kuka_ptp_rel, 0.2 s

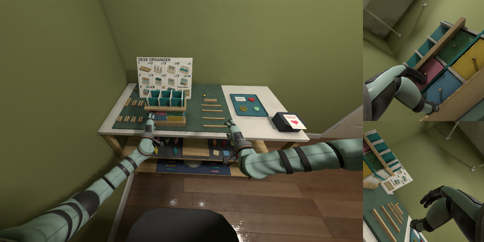R joints 70 66 -106 127 117 95 -93, 489 -203 961, 75 0 -67, 66 17 74, 40, tips 13 13 105, 18 66 105, 3 66 105. L joints 24 22 -32 76 -81 -42 133, 615 187 881, 89 0 -45, -45 -3 -89, 56, tips 13 -5 104, 17 -74 105, 4 -73 105. Torso joints 287. Base. Camera 118 3 1415, 68 3 -73, 4 -100 0

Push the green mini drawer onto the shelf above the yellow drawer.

L: PTP_REL {A1 0.47, A2 -0.09, A3 0.01, A4 -0.58, A5 -0.06, A6 0.10, A7 0.21}
